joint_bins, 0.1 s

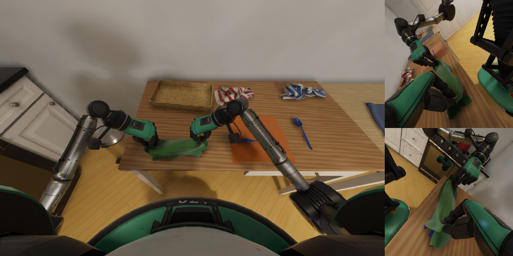R joints 18 23 -30 112 59 -85 -45, 364 -29 903, -1 4 -100, 4 100 3, 0, tips 15 38 125, 24 48 125, 6 49 126, -10 42 57, -22 41 52. L joints 4 31 -6 119 69 -96 -60, 339 167 910, -1 -2 -100, 0 100 -2, 0, tips 15 -37 126, 23 -47 125, 7 -48 126, -10 -43 56, -22 -42 51. Torso joints 330. Base. Head 0 52. Camera 95 0 1376, 58 0 -82, 0 -100 0

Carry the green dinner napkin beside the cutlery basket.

132 126 128 123 130 126 127 0 128 128 128 128 128 128 128 128 128 128 128 128 128 128 128 136 127 125 122 129 125 129 0 128 128 128 128 128 128 128 128 128 128 128 128 128 128 128 128 128 128 128 128 128
